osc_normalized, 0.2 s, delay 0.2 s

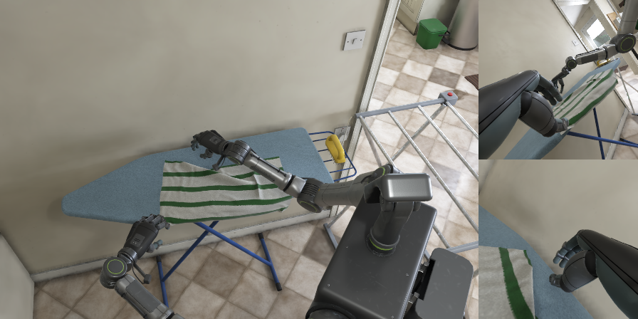R 855 -389 962, 51 -11 -85, 84 -18 52, 24, tips 17 34 148, 25 77 149, 5 76 149, -15 77 145, -32 80 130. L 722 41 1000, 5 -65 -76, -6 76 -65, 41, tips 18 -26 148, 25 -85 149, 5 -85 149, -15 -85 145, -33 -88 130. Camera 75 652 2313, 33 -59 -74, -87 -50 1

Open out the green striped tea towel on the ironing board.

[-0.276, -0.188, 0.005, 0.010, 0.053, -0.011, 0.57, 0.000, 0.000, 0.000, 0.000, 0.000, 0.000, 0.000, 0.000, 0.000, 0.000, 0.000, 0.000, 0.000, 0.000, 0.000, 0.000, 0.000, 0.000, 0.000, 0.000, 0.000, 0.28, 0.000, 0.000, 0.000, 0.000, 0.000, 0.000, 0.000, 0.000, 0.000, 0.000, 0.000, 0.000, 0.000, 0.000, 0.000]
